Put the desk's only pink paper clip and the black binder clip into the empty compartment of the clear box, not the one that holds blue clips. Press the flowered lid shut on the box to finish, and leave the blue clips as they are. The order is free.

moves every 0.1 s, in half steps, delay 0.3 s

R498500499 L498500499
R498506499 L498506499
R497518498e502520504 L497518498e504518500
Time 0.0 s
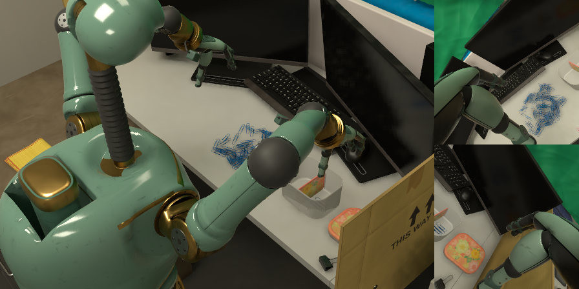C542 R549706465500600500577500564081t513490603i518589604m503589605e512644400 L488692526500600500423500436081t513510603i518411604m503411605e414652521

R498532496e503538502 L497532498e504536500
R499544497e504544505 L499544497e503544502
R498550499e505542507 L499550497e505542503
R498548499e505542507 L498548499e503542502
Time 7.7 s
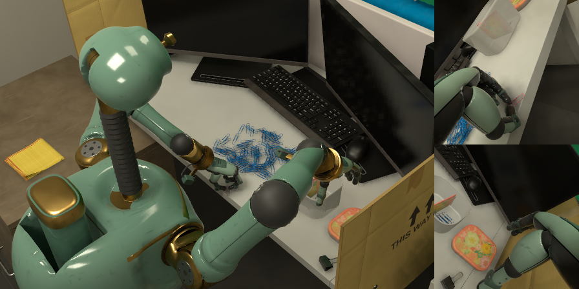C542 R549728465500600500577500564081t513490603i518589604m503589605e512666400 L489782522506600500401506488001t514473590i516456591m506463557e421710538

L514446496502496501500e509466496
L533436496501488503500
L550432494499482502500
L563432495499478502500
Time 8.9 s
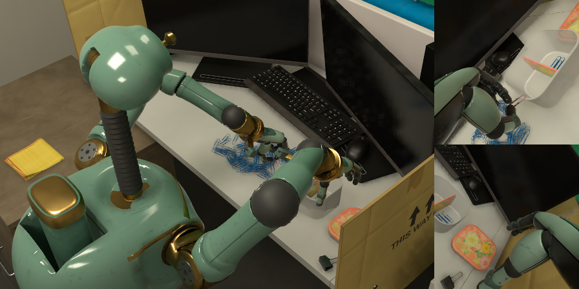C542 R549728465500600500577500564081t513490603i518589604m503589605e512665400 L523756520501600500413501451000t515472591i517456592m506463556e449691526

L529500498501488498500
L509500501
hold
hold
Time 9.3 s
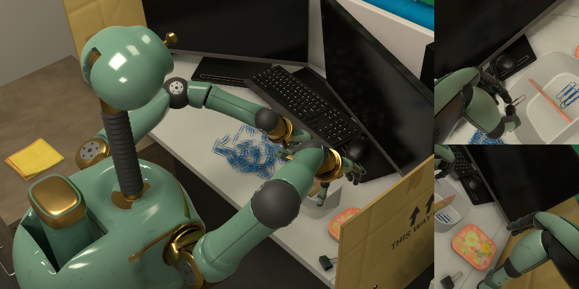C542 R549728465500600500577500564081t513490603i518589604m503589605e512665400 L537755518500600500422500437000t515472591i517456592m506463556e465697514

hold
hold
hold
L495502501
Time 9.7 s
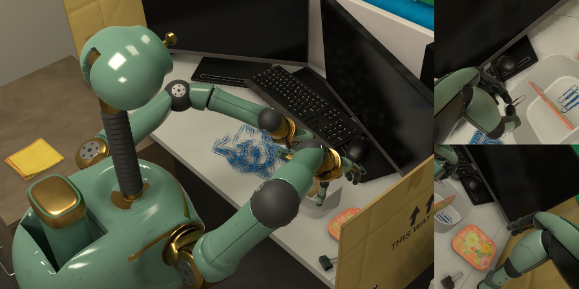C542 R549728465500600500577500564081t513490603i518589604m503589605e512665400 L538755518500600500423500437000t515472591i517456592m506463556e465697514

L493502500
hold
hold
hold
L496518500
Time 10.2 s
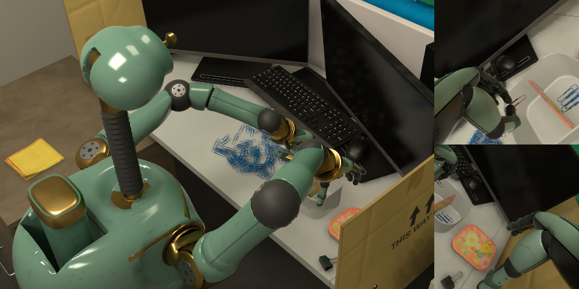C542 R549728465500600500577500564081t513490603i518589604m503589605e512665400 L537756518500600500423500437000t515472591i517456592m506463556e465697514

L496540500
L496558500
L496566500
L494568499500498500500
L495564497
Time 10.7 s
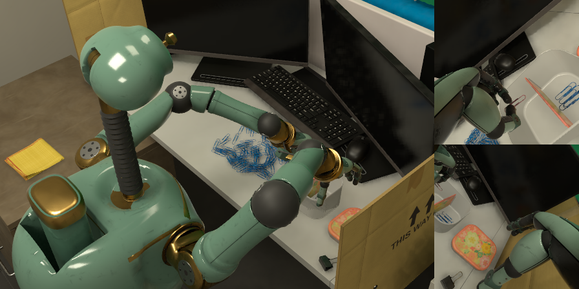C542 R549728465500600500577500564081t513490603i518589604m503589605e512665400 L537760518500600500423500437000t515472591i517456592m506463556e465699514

L497554498
L496542500
L496530500
L496522500
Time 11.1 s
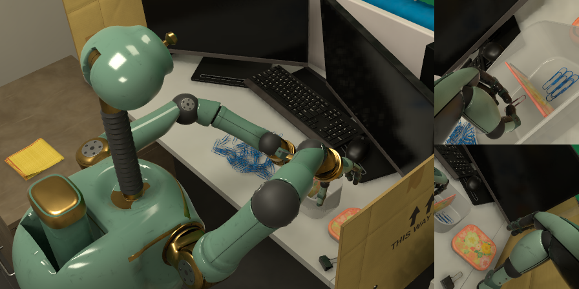C542 R549728465500600500577500564081t513490603i518589604m503589605e512665400 L537776518500600500423500436000t515472591i517456592m506463556e469709513

L496512500
hold
hold
hold
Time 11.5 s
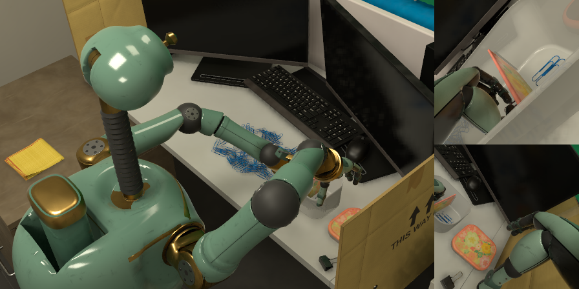C542 R549728465500600500577500564081t513490603i518589604m503589605e512665400 L537782518500600500423500436000t515472591i517456592m506463556e469713512

hold
hold
L496498500
hold
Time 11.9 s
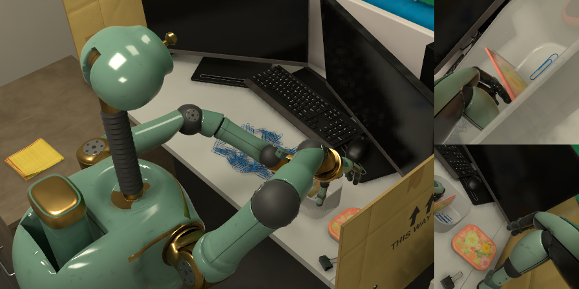C542 R549728465500600500577500564081t513490603i518589604m503589605e512665400 L537783518500600500423500436000t515472591i517456592m506463556e469713512

hold
R496504500500508500500t500504501i500496501m500496500 Li500502499
R496508500497516501500t500512501i500488501m500488500 L496496500t500499500i500501500
R497512498496524500500t500511501i500487501m500488500 L494478499t500501500i500499500
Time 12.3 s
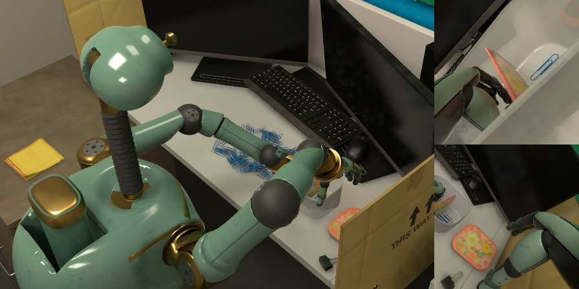C542 R549728465500600500577500564081t513490603i518589604m503589605e512665400 L537783518500600500423500436000t515472591i517456592m506463556e469713512

R496516495496532500500t500512500i500489500m500488500 L494456499t500503500i500498500
R495518497495534501500t500511500i500490500m500489500 L495432501t500504500i500496500
R495518497495536501500t500508500i500496500m500497500 L495416501t500501500i499494500m500500502
R496518495495536501500t500503500m500498500 L491408504500502500500t500499500m500500504
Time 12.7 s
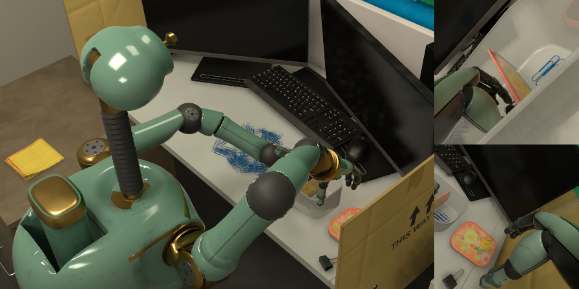C542 R549730464499600498585502552065t513500605i518577606m503578605e509662407 L537779518500600500423500436001t515472591i516455592m506463556e468709513

R496518495495536501500t500505500i500497500m500498500 L481408510500506500500t500498500m500500505
R496518495496536500500t501516498i500489499m500493499e491504552 L457428526500514500500t500498500
R495520497496536500500t500502500i500499500m500499500e492506551 L434452543500524500500m500500502
R494518499495536501500t500497500i500502500m500499500e498512547 L422468552500528500500
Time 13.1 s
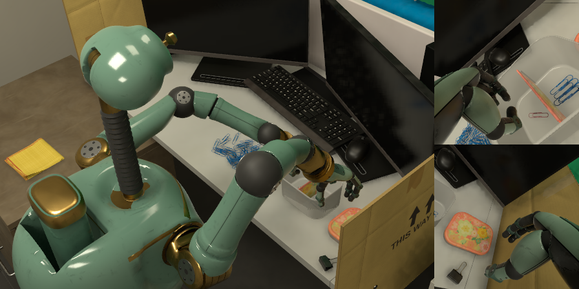C542 R549733464497600495595504530050t513509605i518571606m503572605e506661414 L537763519500600500423500437005t515474591i516450592m506464558e466700515

R495518497495536501500 L419478557499528502500m500500501
R496518495495534501500 L419484557499530502500
R497520494495534501500 L420484555499530502500
R497520494496536500500 L424484551501526503500
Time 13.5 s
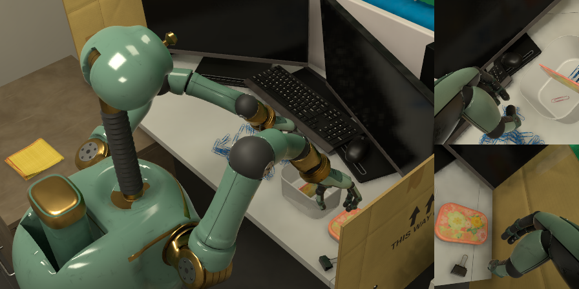C542 R548738463494599492600506499043t513513605i518568606m503569605e504663426 L522750528501600500412501452004t515473591i515449592m506464562e445691528

R499518495496536500500 L433486544502524501500
R500518493495536501500 L447490532500520500500
R500520493495536501500 L464492523499514502500
R500520493496536502500 L482496511501506503500
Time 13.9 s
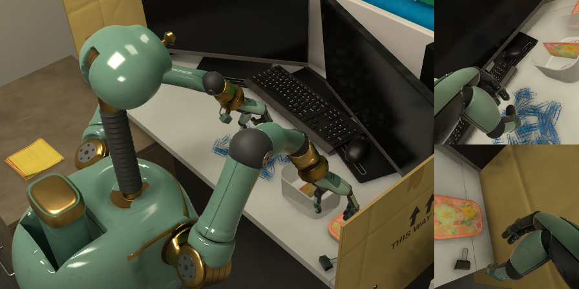C542 R548742462491599490596506471046t513511605i518569606m503569605e505666433 L506746540501600500404501471004t515472591i515449592m506464562e426694534

R498520492496534502500
R498520492495534501500
R498518492496536500500 L498500496
R497518494496536500500
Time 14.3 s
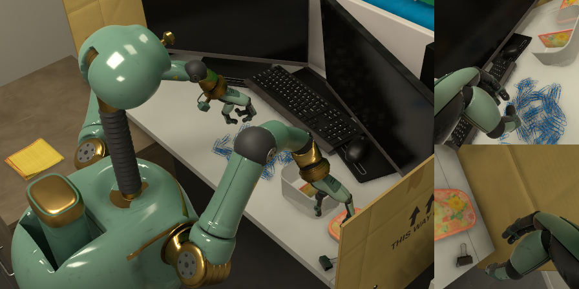C542 R547747461486598489584506446046t513511605i518569606m503569605e508672439 L499745545501600500402501480004t515472591i515449592m506464562e421696535

R497520494495536501500
R497520494495536501500e530540513
R498520492496534502500e535542507
R501520491496534502500e530542508
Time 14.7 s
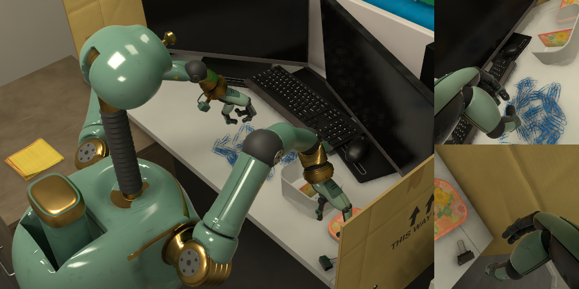C542 R547751460482598490566504425046t513511605i518569606m503569605e511678443 L499745545500600500402500480004t515472591i515449592m506464562e421696535

R498522492495534501500e527546509
R497542494496528500500e527554509
R497560494498520499500
R499558495500510500500
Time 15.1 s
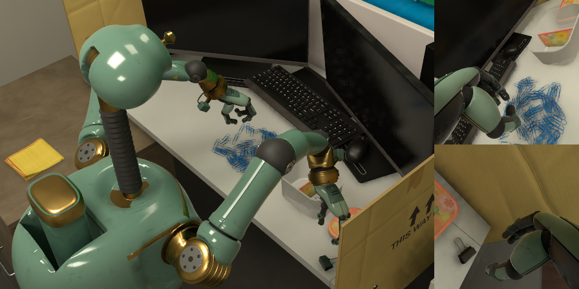C542 R547755460479597491546502411046t513511605i518569606m503569605e516684444 L499745545500600500402500480004t515472591i515449592m506464562e421695535

R499546495
R499524495
R498506496
R498500496
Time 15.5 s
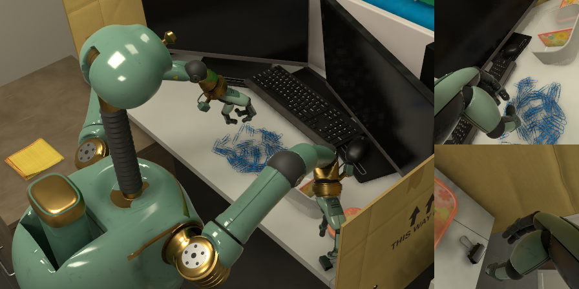C542 R546766459477597492531500405046t513511605i518569606m503569605e520694446 L499745545500600500402500480004t515472591i515449592m506464562e421695535

hold
hold
hold
R499500495 L501500494
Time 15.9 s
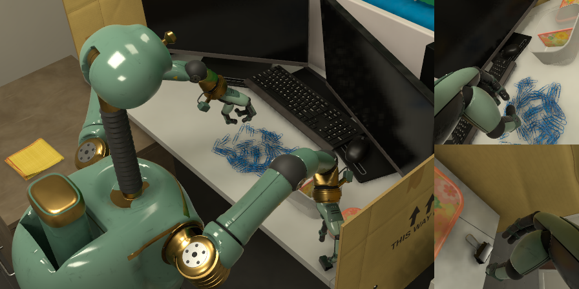C542 R546769459477597492532500405046t513511605i518569606m503569605e521696446 L499745545500600500402500480004t515472591i515449592m506464562e421695535

hold
R497498494 L501500494
L500500496
R499500495
hold
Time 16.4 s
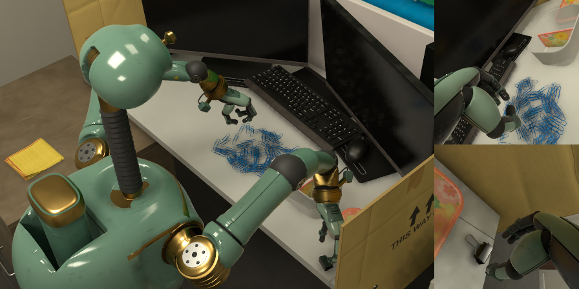C542 R546769459477597492532500405046t513511605i518569606m503569605e521695446 L500745545500600500402500480004t515472591i515449592m506464562e422695535

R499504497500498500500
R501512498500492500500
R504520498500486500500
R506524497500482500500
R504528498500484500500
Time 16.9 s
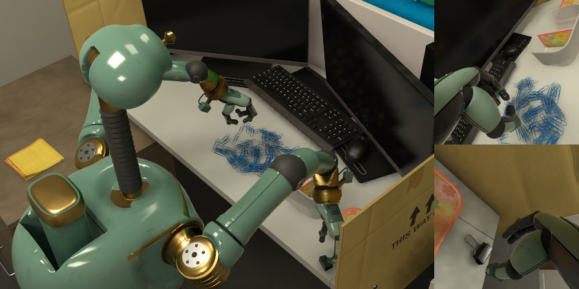C542 R546769459477597492532500405046t513511605i518569606m503569605e521695446 L500745545500600500402500480004t515472591i515449592m506464562e422695535

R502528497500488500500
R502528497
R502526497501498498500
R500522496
